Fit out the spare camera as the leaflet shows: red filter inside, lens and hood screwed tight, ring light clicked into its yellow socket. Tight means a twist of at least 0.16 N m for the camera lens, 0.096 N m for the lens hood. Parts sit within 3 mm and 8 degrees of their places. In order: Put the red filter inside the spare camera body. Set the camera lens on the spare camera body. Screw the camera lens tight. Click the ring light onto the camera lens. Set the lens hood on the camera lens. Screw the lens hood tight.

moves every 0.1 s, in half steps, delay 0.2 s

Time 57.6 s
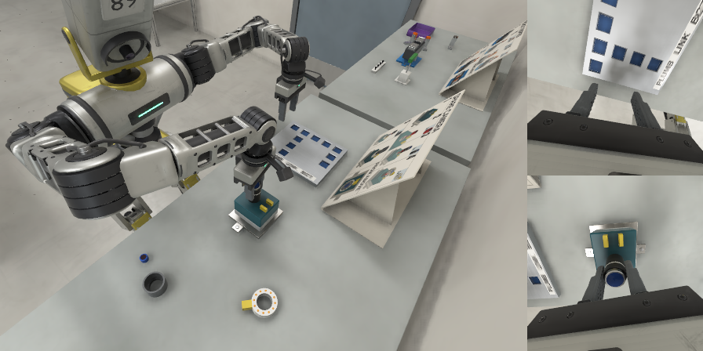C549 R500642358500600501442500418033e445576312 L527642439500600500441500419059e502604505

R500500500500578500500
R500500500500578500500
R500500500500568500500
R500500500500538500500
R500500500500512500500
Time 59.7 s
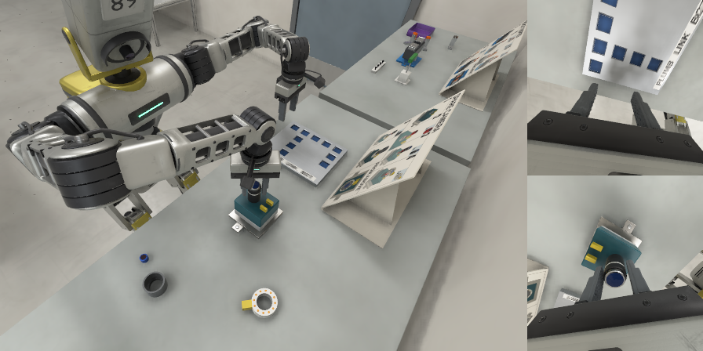C549 R500642358500600501400500496039e444573314 L527642439500600500441500419059e502604505

R500500500500500500496
hold
R500500500500500500496
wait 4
R500500500500504500500
R500500500500514500500
R500500500500526500500
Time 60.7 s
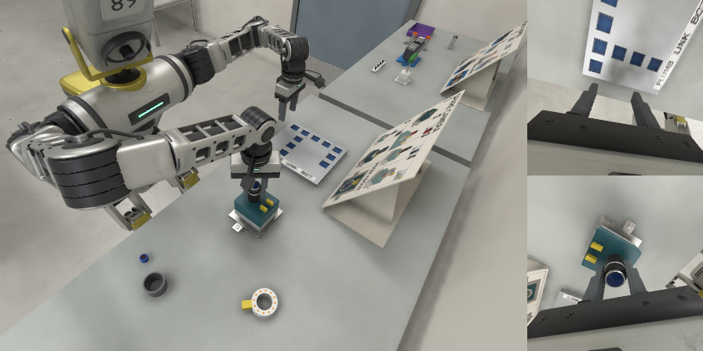C549 R500642358500600501400500496033e444573314 L527642439500600500441500419059e502604505

R500500500500530500500
R500500500500530500500
R500500500500530500500
R500500500500530500500
R500500500500530500500
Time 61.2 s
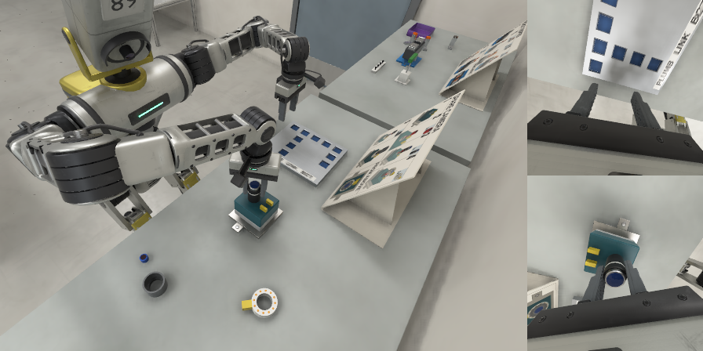C549 R500642358500600501402500521033e444572314 L527642439500600500441500419059e502604505

R500500500500532500500
R500500500500532500500
R500500500500530500500
R500500500500530500500
R500500500500530500500
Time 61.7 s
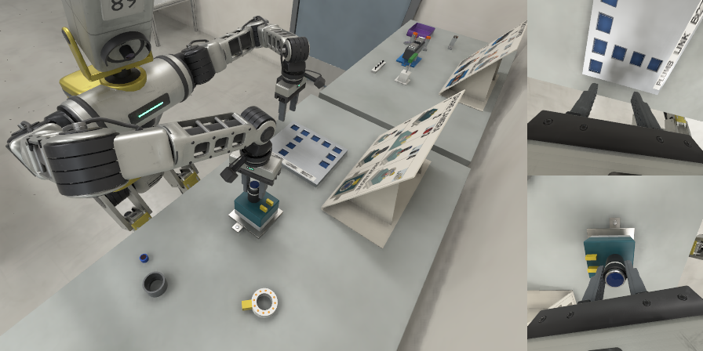C549 R500642358501600500413500548033e444570316 L527642439500600500441500419059e502604505

R500500500500530500500
R498500501501526502500
R498500501501522502500
R500500500500516500500
R500500500500508500500
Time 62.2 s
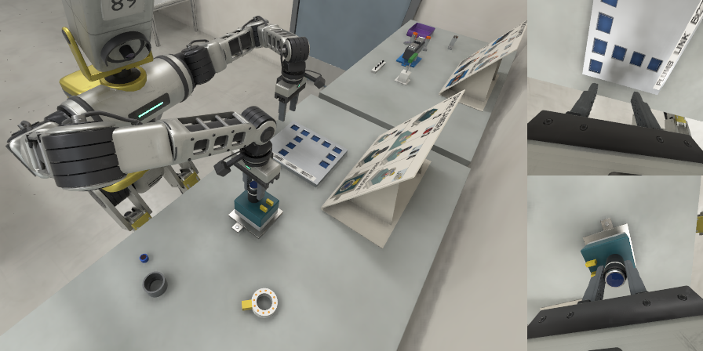C549 R500642358500600500428500570033e443568317 L527642439500600500441500419059e502604505

hold
hold
R500500500500500500518
hold
hold
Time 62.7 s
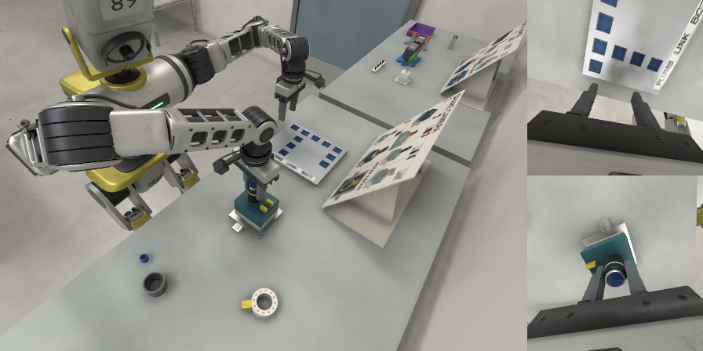C549 R500642358500600500433500574033e442563321 L527642439500600500441500419059e502604505

hold
hold
R500500500500482500500
R500500500500436500500
R500500500500398500500
R502500499500384500500
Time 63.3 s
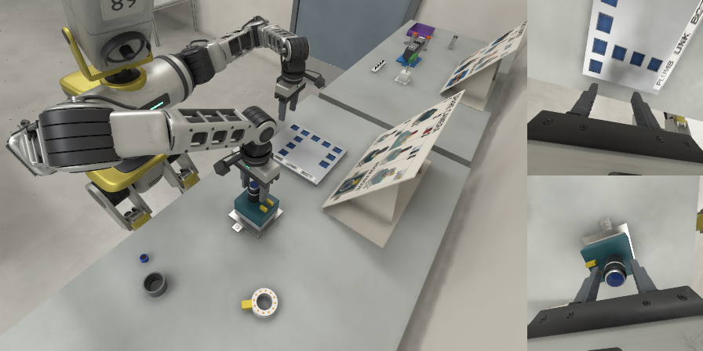C549 R500642358500600500429500570051e443564320 L527642439500600500441500419059e502604505

R499500498500382500500
R500500500499382498500
R500500500499382498500
R500500500500382500500
R500502500500382500500
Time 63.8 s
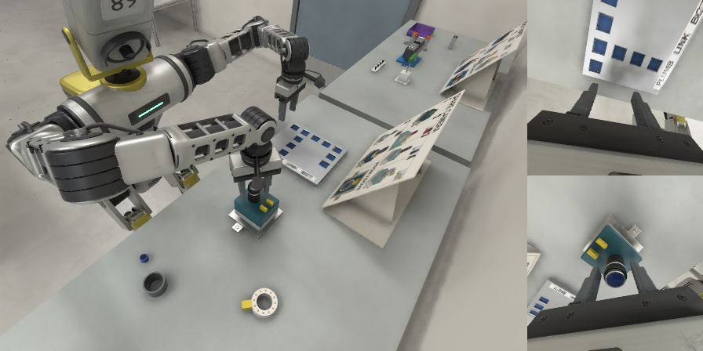C549 R500642358500600501404501473051e444572315 L527642439500600500441500419059e502604505

R500502500500382500500
R498500501500380500500
R500500500499382498500
R500500500499382498500
R498500501500382500500
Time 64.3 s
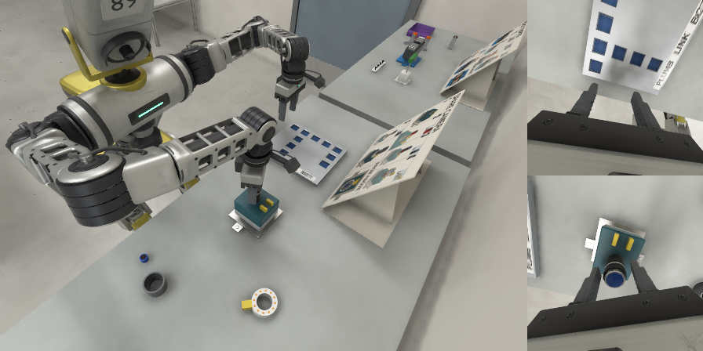C549 R500642358500600501494501400051e445579311 L527642439500600500441500419059e502604505

R501500502500400500500
R500500500500446500500
R500500500
hold
hold
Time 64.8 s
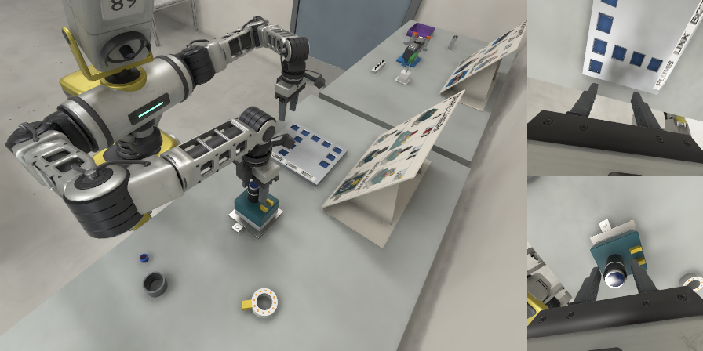C549 R500642358500600501567500426051e446584309 L527642439500600500441500419059e502604505

R500500500500500500500
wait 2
R500500500500500500496
hold
R500500500500500500496
hold
R500500500500500500496
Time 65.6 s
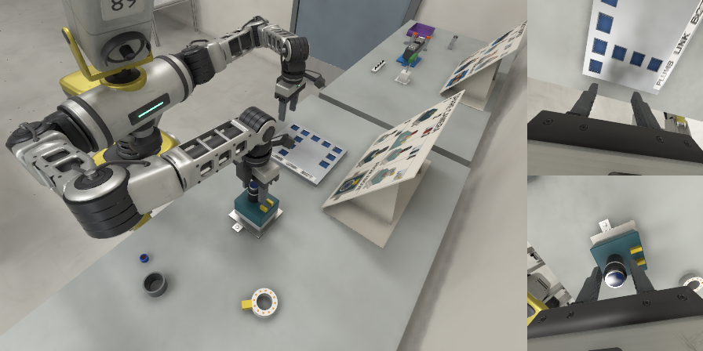C549 R500642358500600501568500426047e446584309 L527642439500600500441500419059e502604505

hold
R500500500500500500496
hold
R500500500500500500496
hold
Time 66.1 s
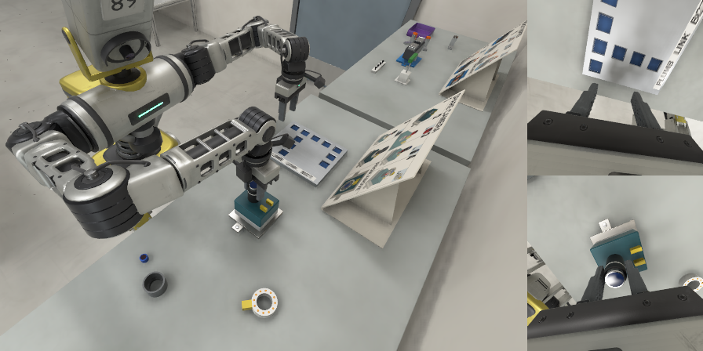C549 R500642358500600501568500426035e446584309 L527642439500600500441500419059e502604505

R500500500500500500496
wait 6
R500500500500512500500
R500500500500544500500
R501500502500570500500
R501500502500578500500
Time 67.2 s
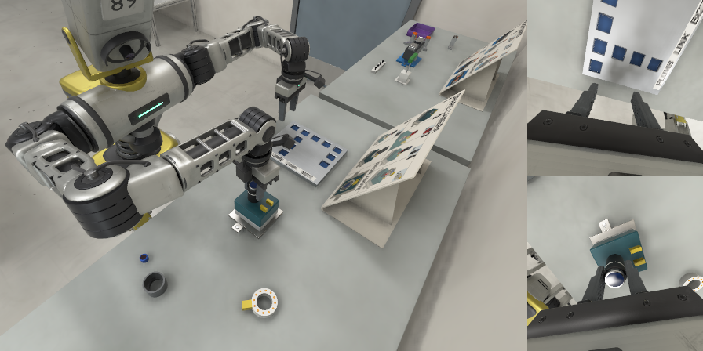C549 R500642358500600501565500424033e446584309 L527642439500600500441500419059e502604505

R501500502500578500500
R500500500500578500500
R500500500500578500500
R500500500501578502500
R501500502501578502500
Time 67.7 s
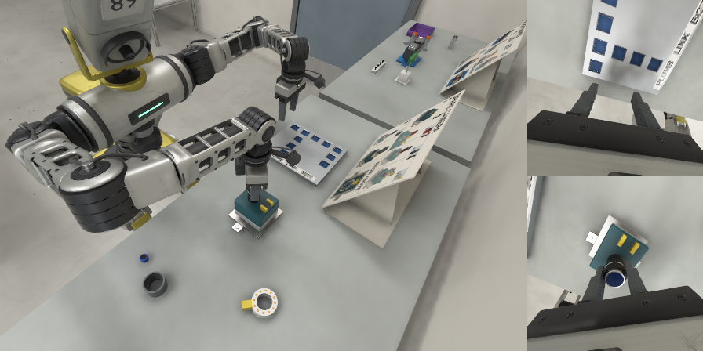C549 R500642358500600500500500400033e445581310 L527642439500600500441500419059e502604505

R501500502500578500500
R500500500500578500500
R500500500500580500500
R500500500500580500500
R500500500500578500500
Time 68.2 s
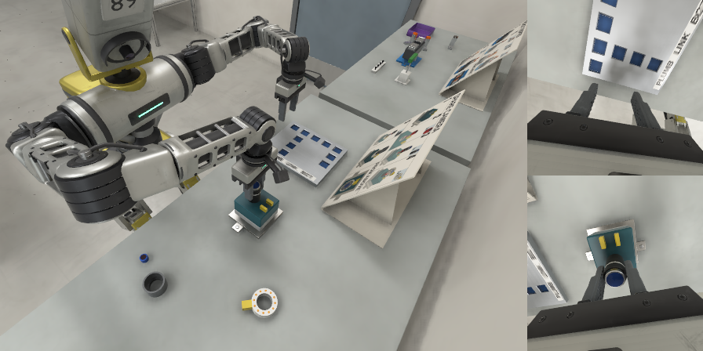C549 R500642358500600500432500426033e445578312 L527642439500600500441500419059e502604505

R500500500500578500500
R500500500500578500500
R500500500502578499500
R500500500502580499500
R500500500500580500500
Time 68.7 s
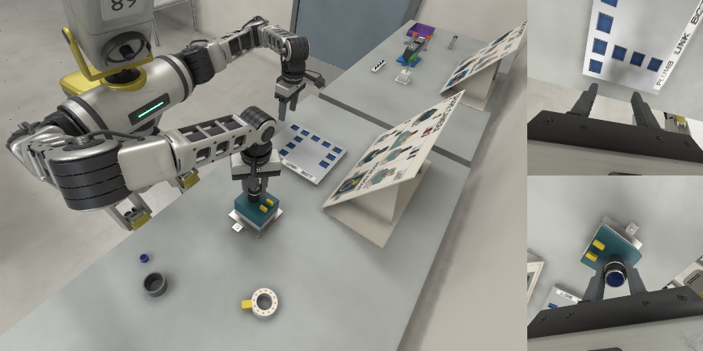C549 R500643358500600500400500492033e444573314 L527642439500600500441500419059e502604505

R500500500500576500500
R500500500500562500500
R500500500500546500500
R501500502501538502500
R500500500501528502500
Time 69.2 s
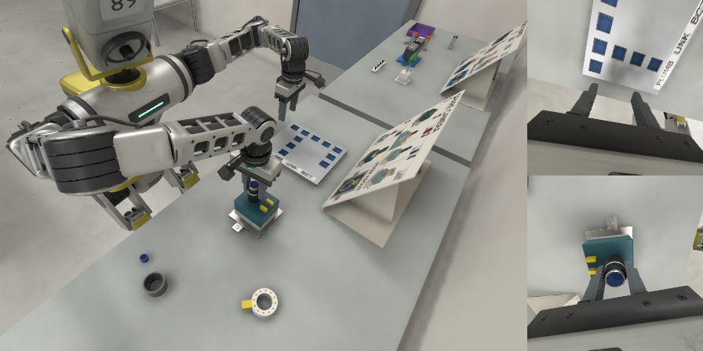C549 R500643358501600500419500558033e443569316 L527642439500600500441500419059e502604505

R500500500500514500500
hold
hold
R500500500500500500518
hold
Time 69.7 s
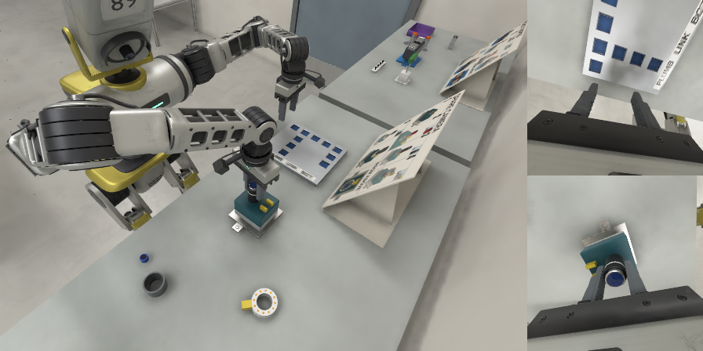C549 R500643358500600500433500574033e443563321 L527642439500600500441500419059e502604505

hold
hold
hold
R500500500500478500500
R500500500500430500500
R499500498500394500500
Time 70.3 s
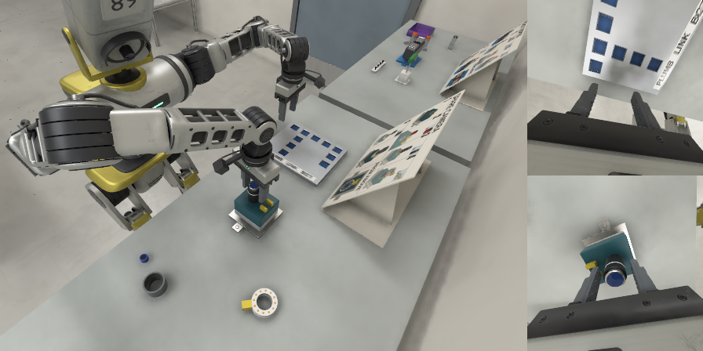C549 R500643358500600500433500574051e442563321 L527642439500600500441500419059e502604505

R499500498500384500500
R500500500500382500500
R501502502499382498500
R500502500499382498500
R500500500500382500500
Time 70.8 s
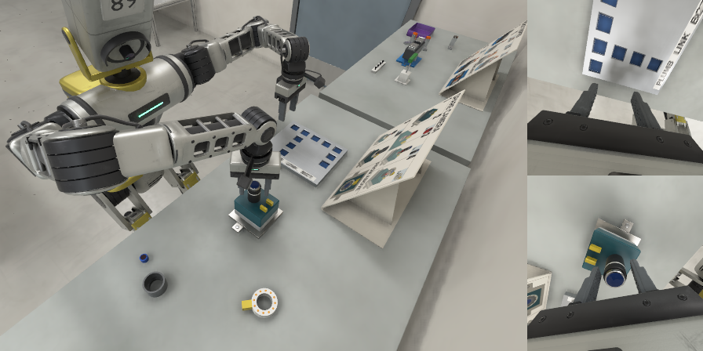C549 R500642358500600501400500493051e444570316 L527642439500600500441500419059e502604505

R500500500500382500500
R500500500500382500500
R500500500500382500500
R500500500499382498500
R500500500499382498500
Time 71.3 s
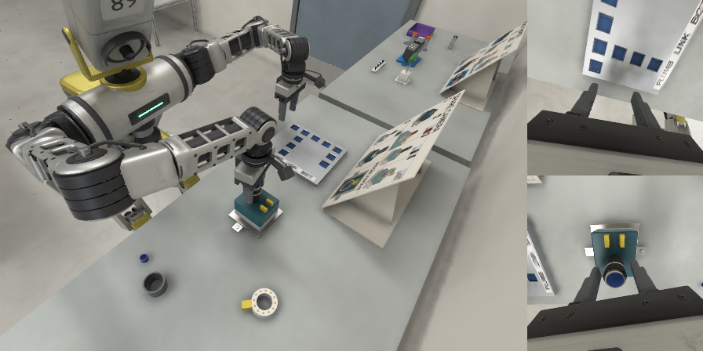C549 R500643358500600501463500407051e445578312 L527642439500600500441500419059e502604505

R498500501500382500500
R500500500500404500500
R500500500500452500500
R500500500500488500500
hold
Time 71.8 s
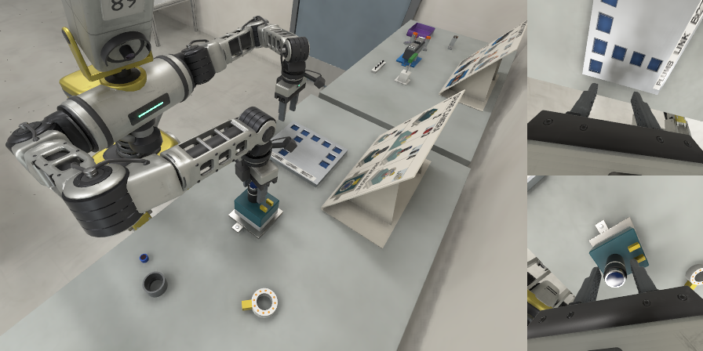C549 R500643358500600500563500422051e446584309 L527642439500600500441500419059e502604505

R500502500500500500500
hold
R501500502
hold
hold
R500500500500500500496
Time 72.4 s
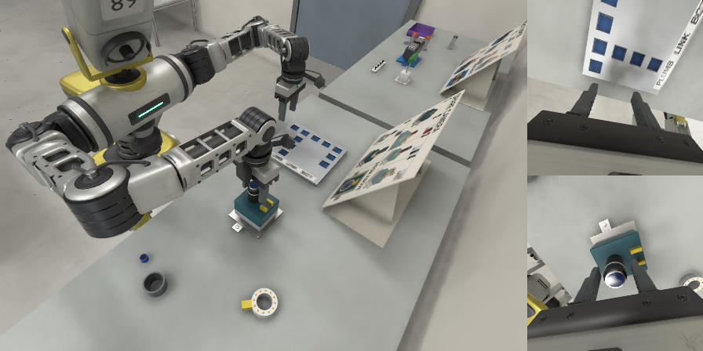C549 R500643358500600500567500426051e446584309 L527642439500600500441500419059e502604505

hold
R500500500500500500496
hold
R500500500500500500496
hold
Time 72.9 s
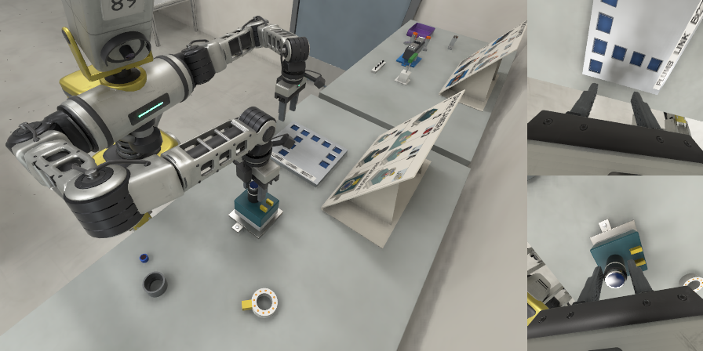C549 R500643358500600500567500426043e446584310 L527642439500600500441500419059e502604505

R500500500500500500496
hold
R500500500500500500496
hold
R500500500500500500496
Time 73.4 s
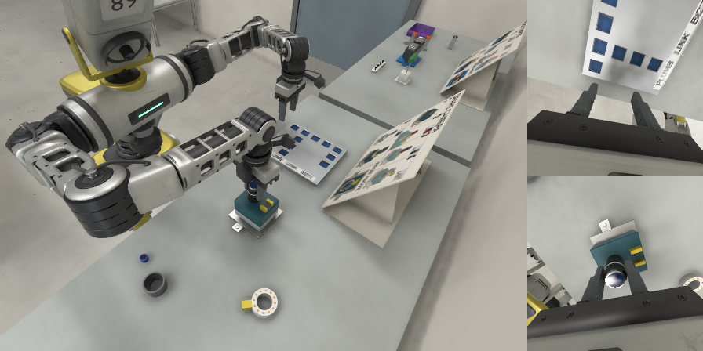C549 R500643358500600500567500426033e446584310 L527642439500600500441500419059e502604505

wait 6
R500500500500516500500
R500500500500546500500
R500500500500570500500
R500500500500578500500
R500500500500578500500
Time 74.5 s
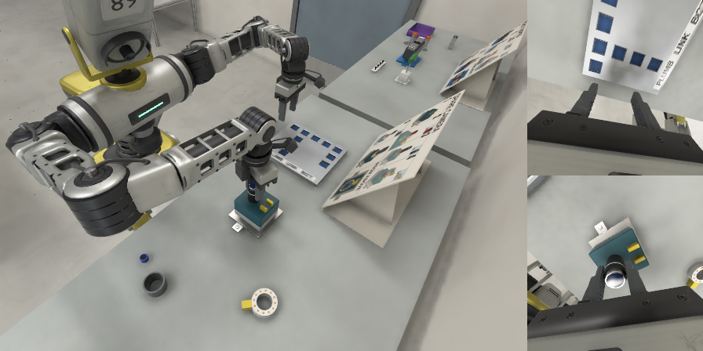C549 R500643358500600500548500413033e446583310 L527642439500600500441500419059e502604505

R500500500500578500500
R500500500500578500500
R500500500501578502500
R500500500501580502500
R500500500500580500500
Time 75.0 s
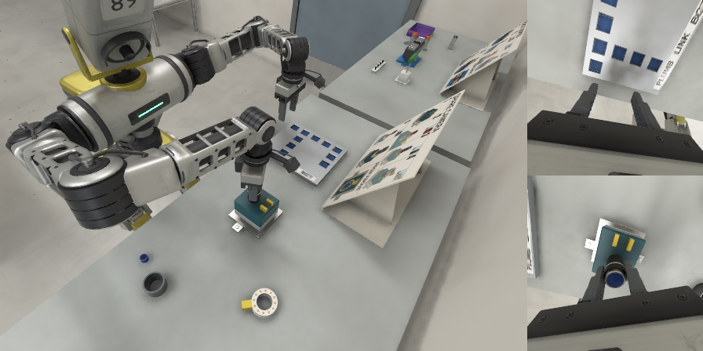C549 R500643358500600500476500403033e445580311 L527642439500600500441500419059e502604505

R500500500500578500500
R500500500500578500500
R500500500500578500500
R500500500500578500500
R500500500500578500500
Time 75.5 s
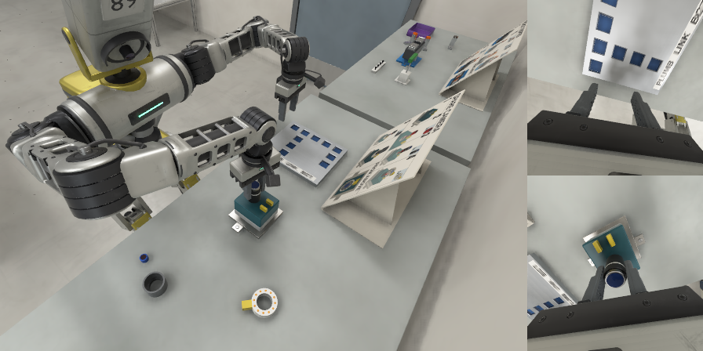C549 R500643358500600500421500439033e445577312 L527642439500600500441500419059e502604505

R500500500500580500500
R500500500500580500500
R500500500500578500500
R500500500500578500500
R500500500502576499500
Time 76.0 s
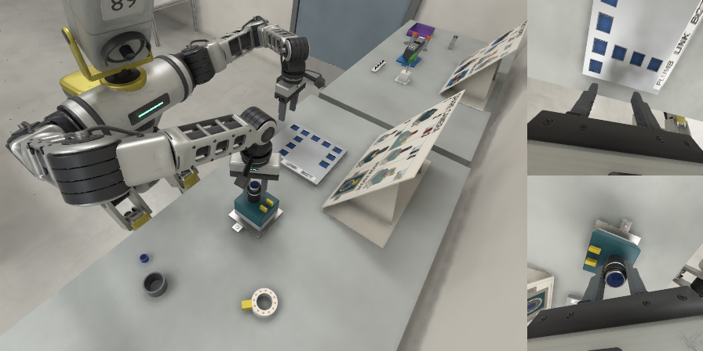C549 R500643358500600500400500509033e444572314 L527642439500600500441500419059e502604505

R500500500502562499500
R500500500500544500500
R498500501500536500500
R500500500500528500500
hold
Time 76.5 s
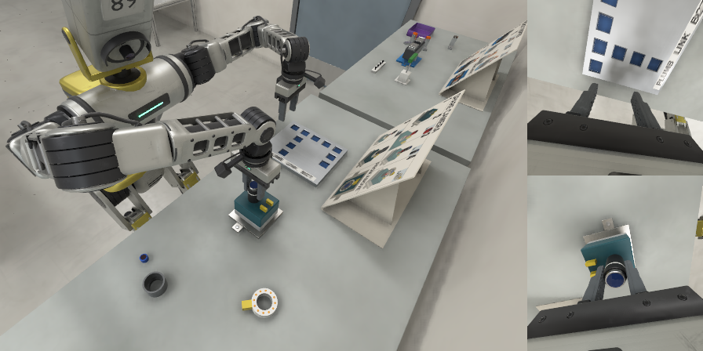C549 R500643358501600500426500568033e443568317 L527642439500600500441500419059e502604505

hold
hold
R500500500500500500518
hold
hold
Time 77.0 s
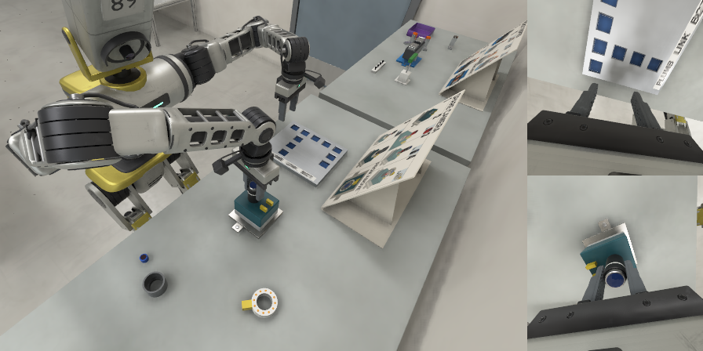C549 R500643358501600501433500574033e442563321 L527642439500600500441500419059e502604505

hold
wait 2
R500500500500474500500
R500500500500426500500
R500500500500392500500
R502500499500382500500
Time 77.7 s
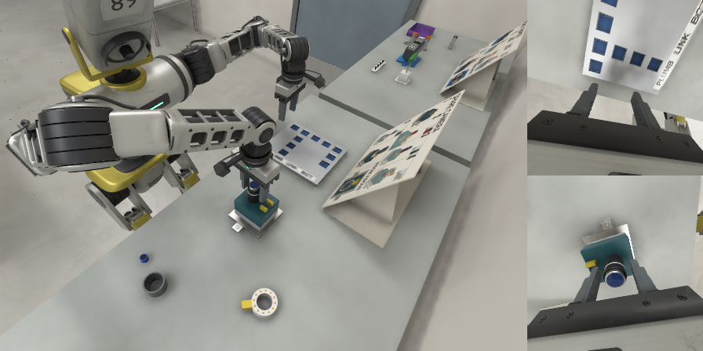C549 R500643358501600501422500563051e442564320 L527642439500600500441500419059e502604505

R500500500500382500500
R498502501499382498500
R498502501499382498500
R500500500500382500500
R502500499500382500500
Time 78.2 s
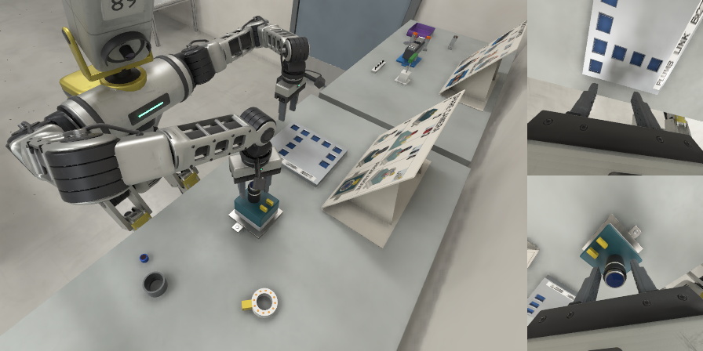C549 R500643358501600501409501458051e444572314 L527642439500600500441500419059e502604505

R500500500500382500500
R500500500499382498500
R501500502499382498500
R499500502500382500500
R500500500500382500500
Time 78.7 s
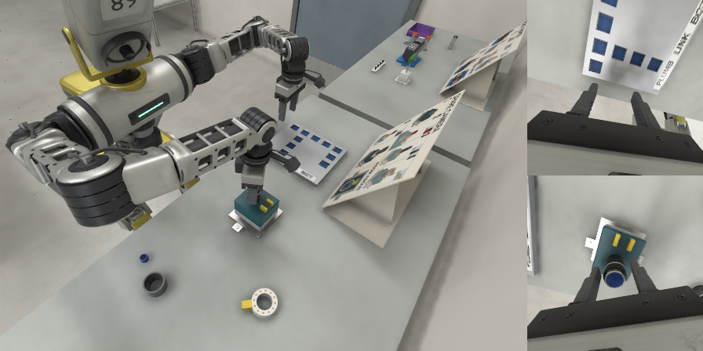C549 R500643358500600501498501400051e445579311 L527642439500600500441500419059e502604505

R501500498500408500500
R500502500500456500500
hold
hold
hold
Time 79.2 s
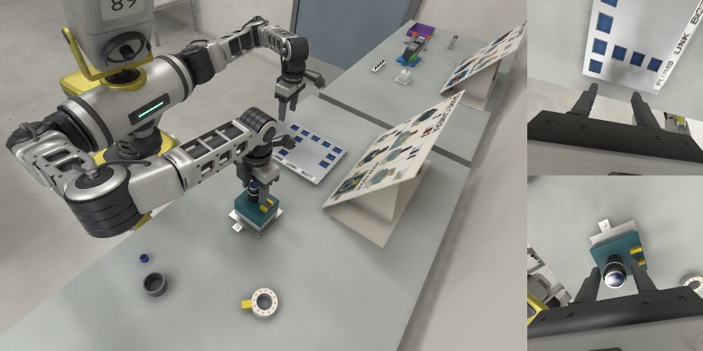C549 R500643358500600501567501426051e446584310 L527642439500600500441500419059e502604505

hold
R500500500500500500496
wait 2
R500500500500500500496
hold
R500500500500500500496
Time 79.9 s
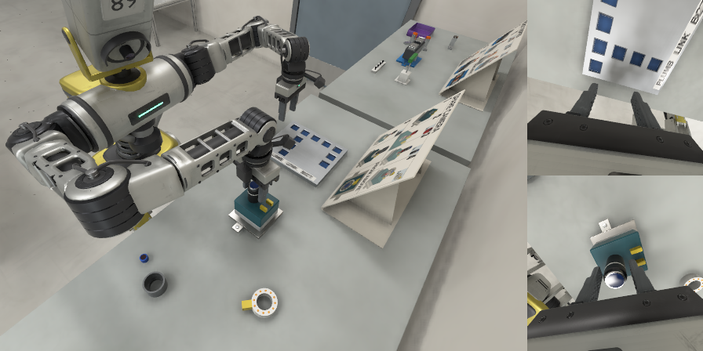C549 R500643358500600501567501426047e446584310 L527642439500600500441500419059e502604505

hold
R500500500500500500496
hold
R500500500500500500496
hold
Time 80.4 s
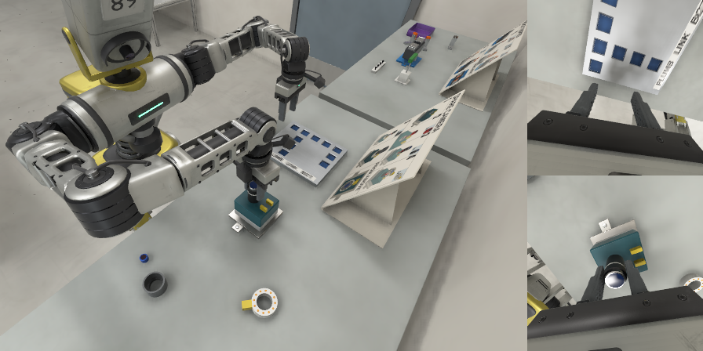C549 R500643358500600501567501426035e446584310 L527642439500600500441500419059e502604505

R500500500500500500496
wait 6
R500500500500518500500
R500500500500550500500
R500500500500572500500
R500500500500578500500
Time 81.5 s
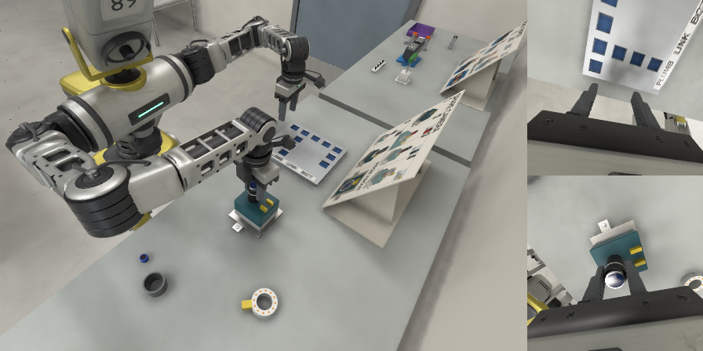C549 R500643358500600500563500422033e446584310 L527642439500600500441500419059e502604505

R500500500500578500500
R500500500500578500500
R500500500501578502500
R500500500501578502500
R500500500500580500500
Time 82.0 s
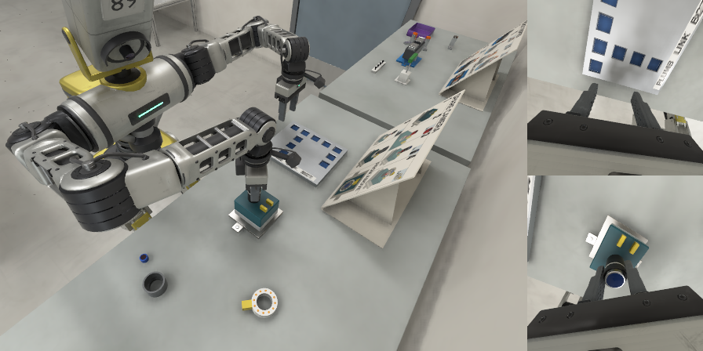C549 R500643358500600500504500400033e445581310 L527642439500600500441500419059e502604505

R500500500500580500500
R500500500500486500500
hold
hold
hold
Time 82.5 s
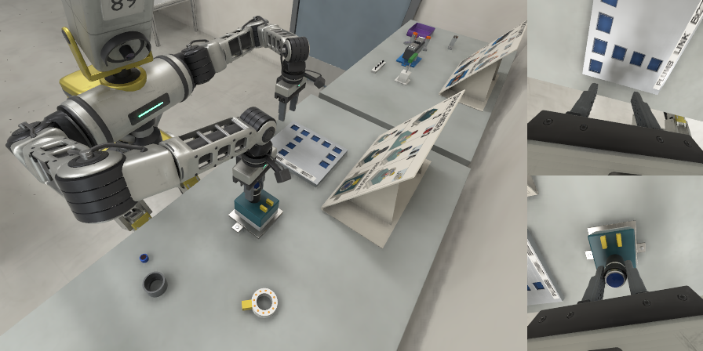C549 R500643358500600500452500412033e445579311 L527642439500600500441500419059e502604505

hold
R500500500500500500518
hold
hold
hold
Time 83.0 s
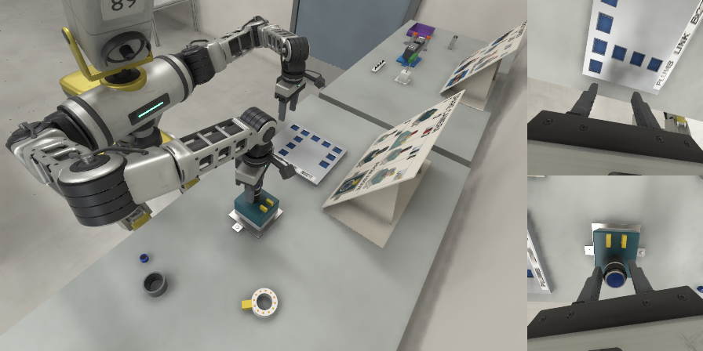C549 R500643358500600500459500409052e445579311 L527642439500600500441500419059e502604505

hold
R500500500500474500500
R500500500500430500500
R500500500500400500500
R500500500500392500500
R500500500500390500500
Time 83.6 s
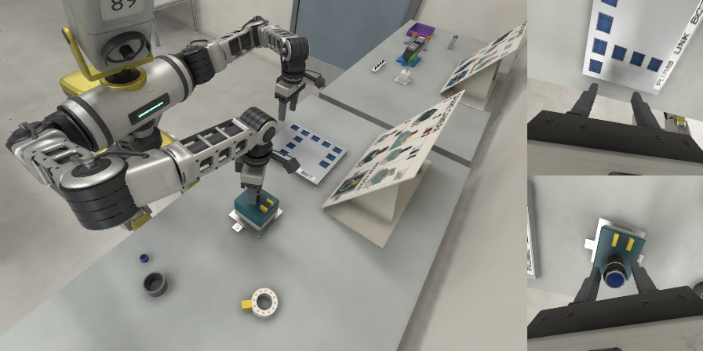C549 R500643358500600500492500400051e446581311 L527642439500600500441500419059e502604505

R500500500499414498500
R500500500500460500500
R500500500500490500500
R500500500
hold
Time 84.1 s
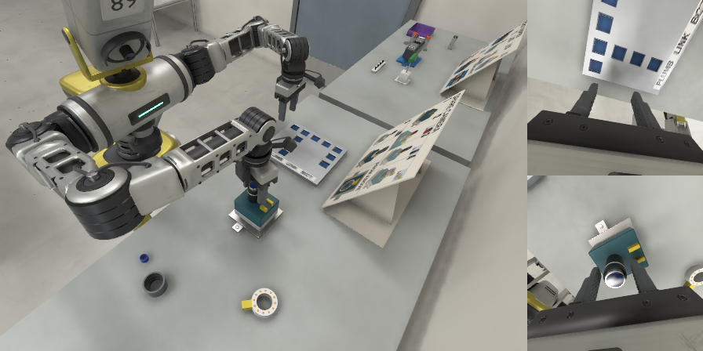C549 R500643358500600500558500419051e446585309 L527642439500600500441500419059e502604505

hold
hold
R500500500500500500496
hold
R500500500500500500496
hold
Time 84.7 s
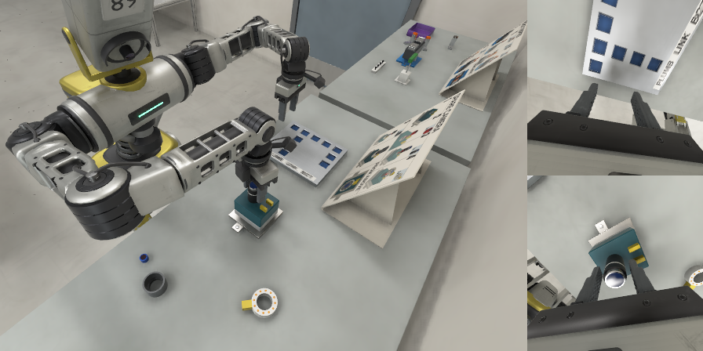C549 R500643358500600500559500419047e446585309 L527642439500600500441500419059e502604505

R500500500500500500496
hold
R500500500500500500496
hold
R500500500500500500496
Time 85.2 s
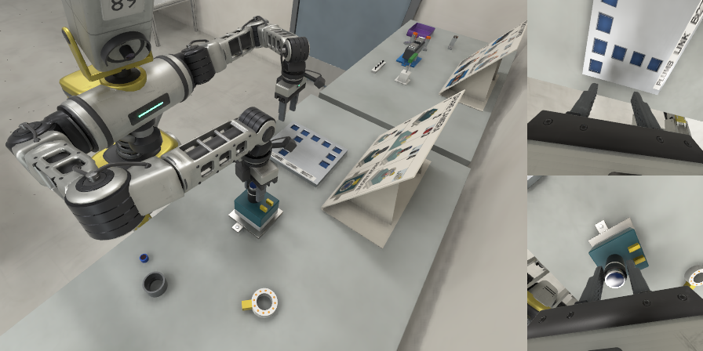C549 R500643358500600500559500419035e446585309 L527642439500600500441500419059e502604505

hold
R500500500500500500496
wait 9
R500500500500506500500
R500500500500514500500
R500500500500520500500
R500500500500520500500
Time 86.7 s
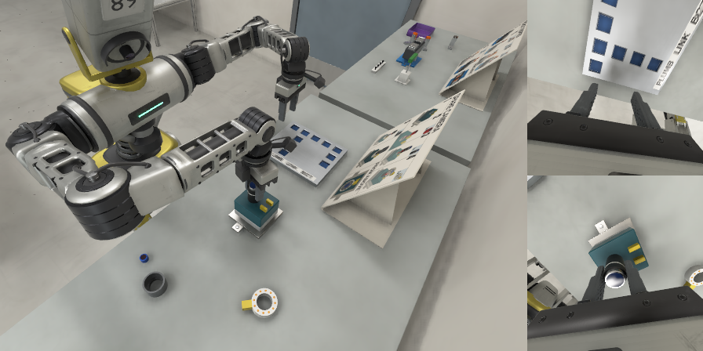C549 R500643358500600500558500418034e446585309 L527642439500600500441500419059e502604505

R500500500500514500500
R500500500500510500500
R500500500500508500500
R500500500500498500500
hold
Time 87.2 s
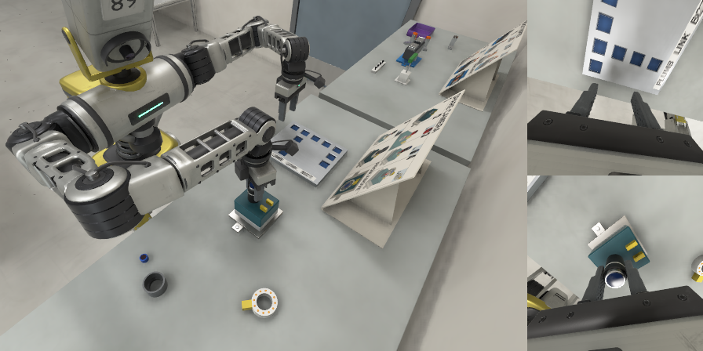C549 R500643358500600500546500411034e446584309 L527642439500600500441500419059e502604505

hold
hold
hold
R500500500500500500518
hold
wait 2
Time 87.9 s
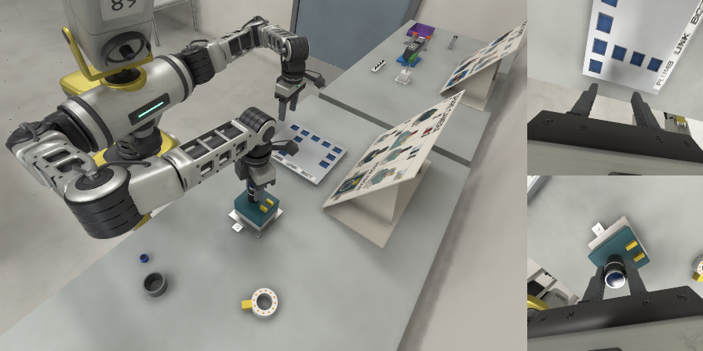C549 R500643358500600500546500411033e446584309 L527642439500600500441500419059e502604505

hold
R500500500500476500500
R500500500500434500500
R500500500500406500500
R500500500500398500500
R500500500500396500500
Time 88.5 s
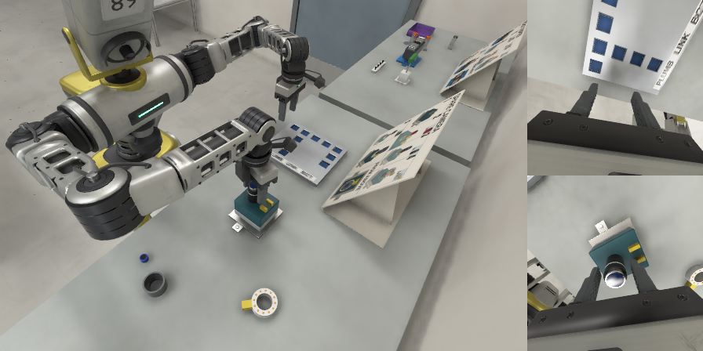C549 R500643358500600500565500424051e446586309 L527642439500600500441500419059e502604505

R502500499499396498500
R500500500499420498500
R500500500500460500500
hold
hold
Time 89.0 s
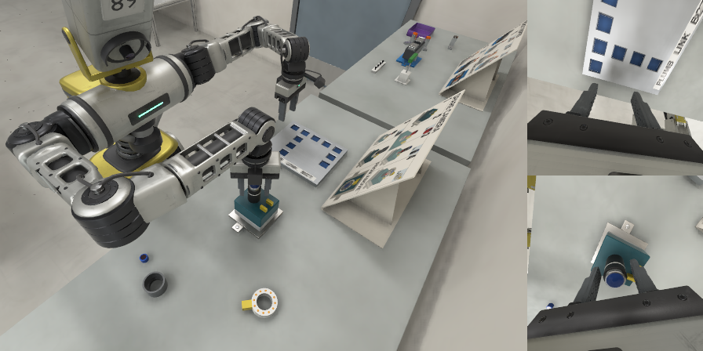C549 R500643358501600500600499499051e447589308 L527642439500600500441500419059e502604505

hold
hold
R500500500500500500491
hold
R500500500500500500491
hold
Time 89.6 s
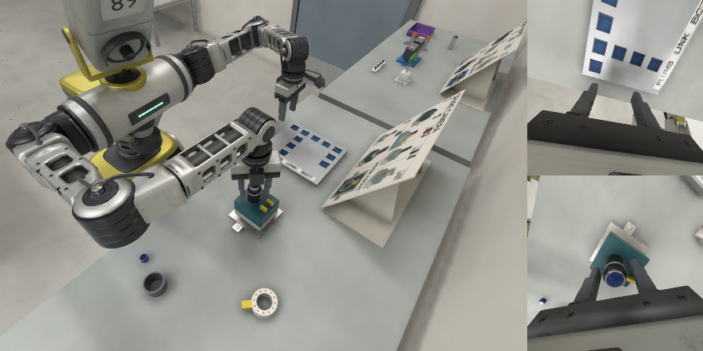C549 R500643358501600500600499509042e447590308 L527642439500600500441500419059e502604505

R500500500500502500491
hold
R500500500500500500500
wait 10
R500500500500504500500
R500500500500514500500
